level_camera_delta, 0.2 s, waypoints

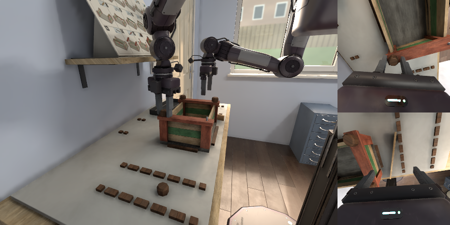R 186 170 781, 0 100 0, 45 0 89, 110. L -20 188 521, 0 100 0, 71 0 -70, 38. Camera 323, -1 34 94, 100 3 0

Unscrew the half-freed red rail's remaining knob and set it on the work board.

R500500500500500500500 L500500500500500500462
